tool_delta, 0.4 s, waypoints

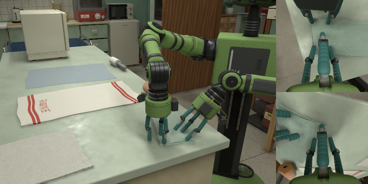R 70 447 687, 4 100 0, -39 1 -92, 45. L 157 438 707, -61 79 -8, -50 -31 81, 45. Camera 466, 0 38 92, 100 0 0

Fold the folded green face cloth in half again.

R499501500500500500499 L501500500500500500501
